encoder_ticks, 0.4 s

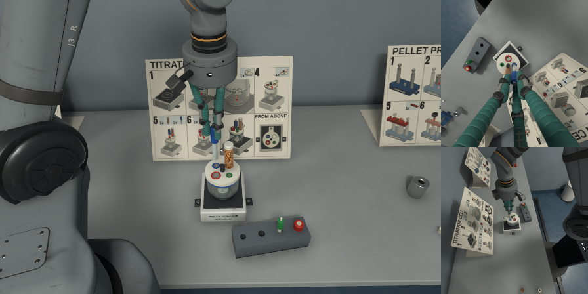R joints -17 56 25 111 -14 51 -52, 473 -167 245, 0 0 -100, 0 100 0, 16. Torso joints 911. Base. Camera -68 -196 702, 73 2 -69, 0 -100 -3
1854,2685,2330,3316,1894,2631,1452,16,911,0,0,2048

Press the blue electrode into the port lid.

1852,2688,2336,3321,1898,2616,1455,8,911,0,0,2048
